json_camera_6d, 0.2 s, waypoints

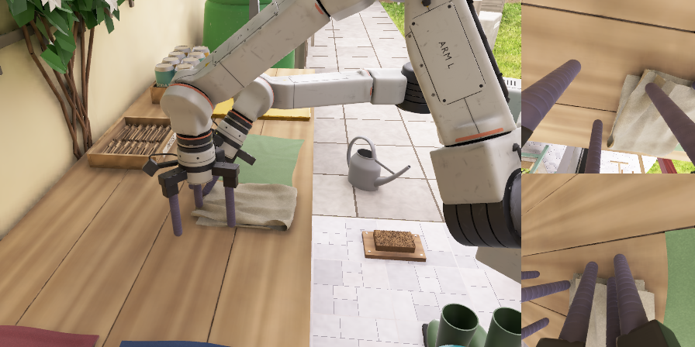R -143 28 991, -54 84 7, -51 -40 76, 28. L -114 88 861, 2 88 47, -25 -45 86, 102. Camera 1417, -1 -86 -51
{"right": {"position": [-0.143, 0.028, 0.991], "rotation": [-0.665, -0.378, -0.644, -0.511, -0.397, 0.762], "gripper": 0.028}, "left": {"position": [-0.114, 0.088, 0.861], "rotation": [-0.968, 0.138, -0.211, -0.251, -0.450, 0.857], "gripper": 0.102}}

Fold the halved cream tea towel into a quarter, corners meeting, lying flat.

{"right": {"position": [-0.143, 0.029, 0.992], "rotation": [-0.667, -0.379, -0.642, -0.511, -0.395, 0.764], "gripper": 0.029}, "left": {"position": [-0.113, 0.092, 0.876], "rotation": [-0.967, 0.143, -0.211, -0.253, -0.451, 0.856], "gripper": 0.102}}
